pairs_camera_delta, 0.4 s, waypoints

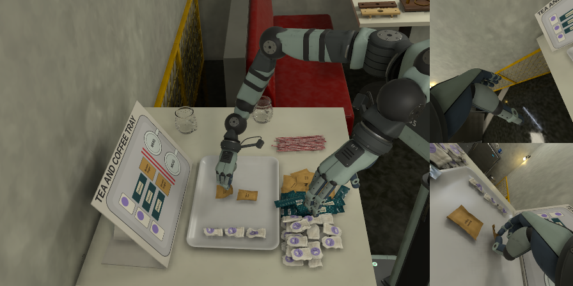R 42 140 1395, -1 87 48, -36 45 -82, 0, tips 13 31 91, 16 45 92, 5 37 56, -8 35 49. L 210 90 791, 8 74 66, 91 -33 26, 81, tips 13 10 103, 18 -89 104, 3 -89 105, -11 -90 102. Base. Camera 1065, -7 -74 -66

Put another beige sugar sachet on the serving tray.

R: position x=+10 y=+10 z=+19 rotation rx=-2.7 ry=-0.6 rz=+1.0 thumb thumb_x=+2 thumb_y=+6 thumb_z=-3 index index_x=+1 index_y=-5 index_z=-3 middle middle_x=+0 middle_y=+0 middle_z=+1 ring ring_x=+0 ring_y=+0 ring_z=+0 | L: position x=+0 y=+0 z=+0 | base forward=+0 left=+0 turn_left=+0.0
